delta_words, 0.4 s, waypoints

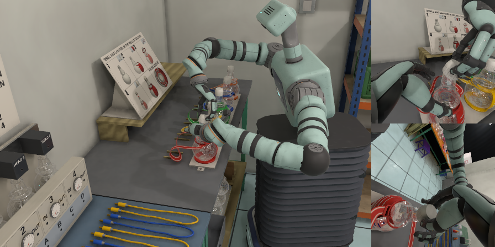R 41 607 1202, -27 92 -29, 70 -2 -71, 29, tips 13 18 104, 20 60 105, 5 59 105. L 29 654 1164, 21 64 74, 93 9 -35, 71, tips 13 2 104, 20 -81 105, 5 -81 105. Base. Camera 1596, -2 47 88, 100 5 0

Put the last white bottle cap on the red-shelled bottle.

R left 4 down 2 near 5 tipaway 8 tipright 8 close 15t500515496i499492498m500495499 L right 6 down 14 away 18 tipaway 0t500501500m500500500
